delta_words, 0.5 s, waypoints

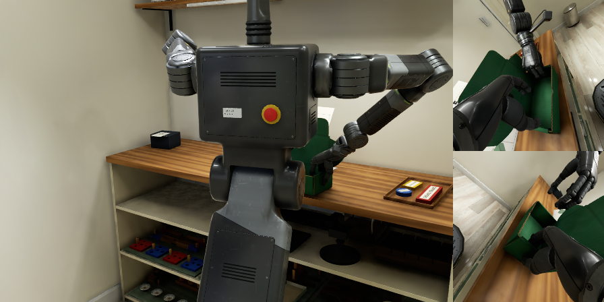R 323 502 1475, -1 99 12, -78 -9 63, 6, tips 16 37 123, 23 58 124, 6 57 124, -10 43 56, -22 42 51. L 182 405 1564, 11 99 1, -97 11 22, 62, tips 15 -8 125, 24 -86 126, 6 -86 125, -10 -41 66, -21 -39 60. Base. Camera 1367, -1 25 97, 100 3 0

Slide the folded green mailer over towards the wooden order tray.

R left 5 up 5 cw 2 tipright 1 open 16t500490501i500510501m500511501r500499502l501499502 L left 1 away 1 tipaway 0 open 1t500500500i500501500m500500500l500500499 B500500500
